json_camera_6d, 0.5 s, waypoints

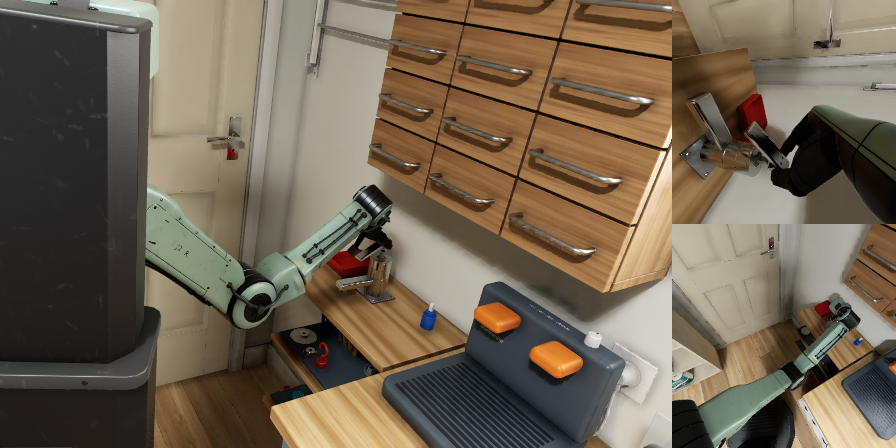R 119 43 1362, 53 52 67, -54 -41 74, 10, tips 19 35 148, 21 74 150, 8 54 76, -13 51 67. Base. Camera 701, 16 -91 -38
{"arm": {"position": [0.119, 0.043, 1.362], "rotation": [-0.655, 0.753, -0.064, -0.540, -0.407, 0.737], "gripper": 0.010, "thumb": [0.019, 0.035, 0.148], "index": [0.021, 0.074, 0.150], "middle": [0.008, 0.054, 0.076], "ring": [-0.013, 0.051, 0.067]}, "base": [0.000, 0.000, 0.000]}

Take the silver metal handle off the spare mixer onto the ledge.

{"arm": {"position": [0.117, 0.043, 1.351], "rotation": [-0.661, 0.746, -0.081, -0.547, -0.405, 0.732], "gripper": 0.000, "thumb": [0.022, 0.053, 0.143], "index": [0.024, 0.056, 0.143], "middle": [0.008, 0.054, 0.076], "ring": [-0.013, 0.051, 0.067]}, "base": [0.000, 0.000, 0.000]}
